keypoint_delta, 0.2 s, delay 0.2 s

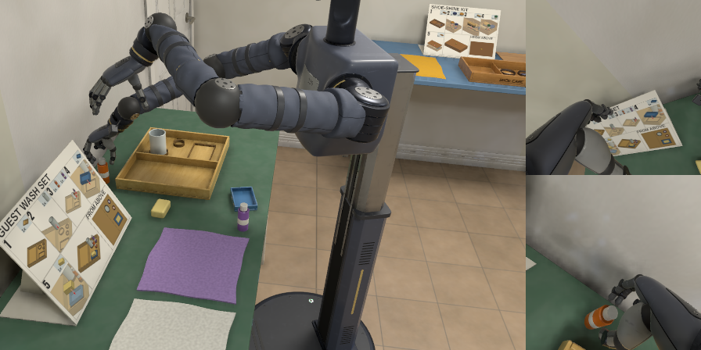R -481 888 1406, 0 100 0, -100 0 9, 48, tips 15 15 124, 24 78 125, 6 78 125, -10 40 66, -22 39 60. L -317 544 1119, 0 100 0, 98 0 22, 96, tips 15 12 123, 21 -106 124, 4 -106 125, -13 -107 122, -28 -104 102. Base. Camera 975, 4 54 84, 100 -6 0

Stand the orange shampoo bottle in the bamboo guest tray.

R500521500505500500496499501t500500500i500500500m500500500r500500499l500500500 L500500500 B500500500
